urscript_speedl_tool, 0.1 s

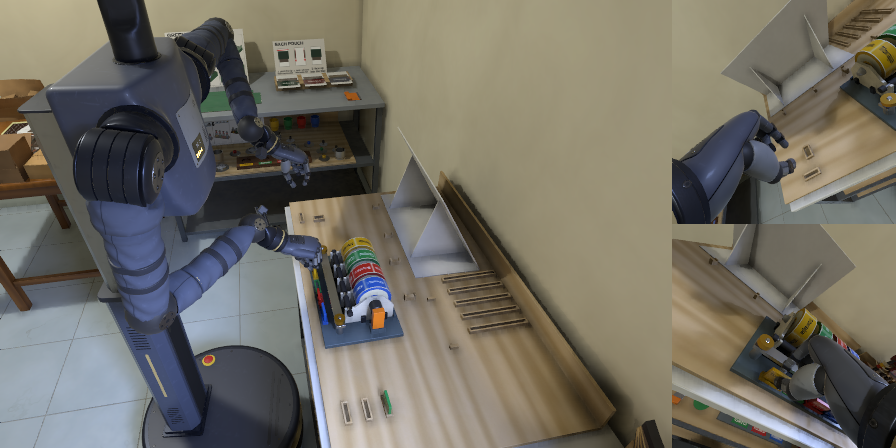R -68 829 863, 22 98 3, 96 -22 17, 0, tips 15 39 124, 16 55 125, 6 45 62, -10 43 56, -22 42 51. L -118 716 1112, 9 100 2, -98 9 -18, 9, tips 15 -30 124, 15 -64 126, 6 -44 74, -10 -40 66, -22 -39 60. Base. Camera 891, 0 62 79, 100 1 0

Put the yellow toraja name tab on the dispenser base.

speedl(in_tool([0.002, -0.002, 0.013, 0.00, 0.00, 0.00]), a=5) # right
rq_move(255) # right
set_thumb([0.000, 0.000, 0.000]) # right
set_index([0.000, 0.000, 0.000]) # right
set_middle([0.000, 0.000, 0.000]) # right
set_ring([0.000, 0.000, 0.000]) # right
set_little([0.000, 0.000, 0.000]) # right
speedl(in_tool([0.000, 0.000, 0.000, 0.00, 0.00, 0.00]), a=5) # left
rq_move(232) # left
set_thumb([0.000, 0.000, 0.000]) # left
set_index([0.000, 0.000, 0.000]) # left
set_middle([0.000, 0.000, 0.000]) # left
set_ring([0.000, 0.000, 0.000]) # left
set_little([0.000, 0.000, 0.000]) # left
set_base([0.000, 0.000, 0.00])
